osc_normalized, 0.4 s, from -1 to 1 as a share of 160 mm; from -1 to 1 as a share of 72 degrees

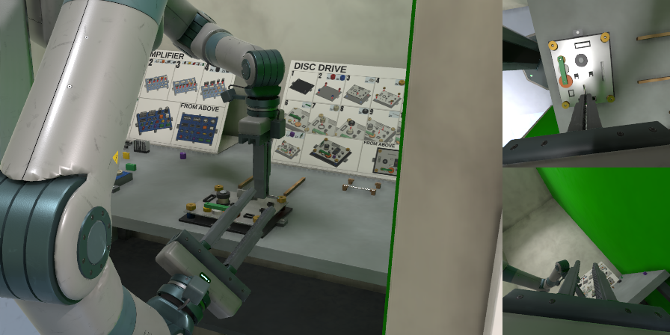R 221 -216 169, 81 36 46, 59 -43 -69, 30. L 392 69 67, 0 0 -100, 80 60 0, 4. Base. Camera -197 -957 512, 46 83 -31, 88 -48 1

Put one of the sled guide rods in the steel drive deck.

[0.000, 0.000, 0.000, 0.000, 0.000, 0.000, 0.53, -0.038, -0.012, -0.041, 0.001, -0.003, -0.007, 1.00, 0.000, 0.000, 0.000]
